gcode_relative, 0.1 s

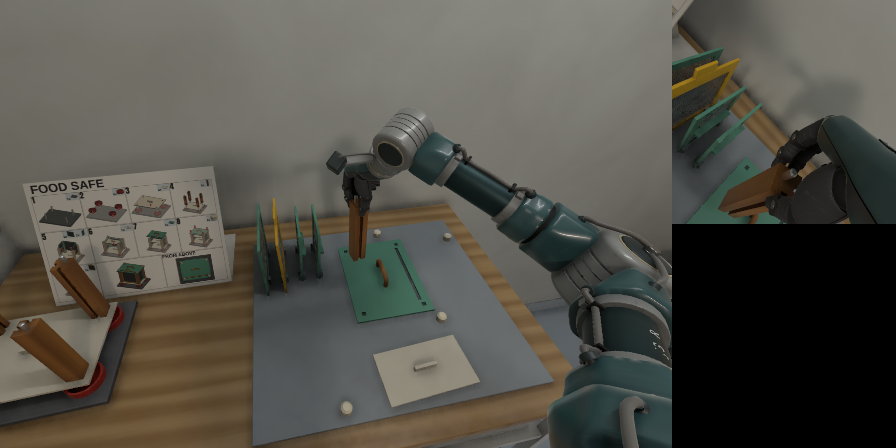R 594 -314 259, 1 -1 -100, 100 -4 1, 18, tips 15 31 124, 23 64 125, 5 64 124, -10 42 56, -22 42 51. Base. Head -25 40. Camera 130 -42 666, 69 -33 -65, -43 -90 0

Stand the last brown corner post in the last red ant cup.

G91 G1 X-17.1 Y9.1 Z2.8 A0.0 B-0.1 C3.5 S3.7
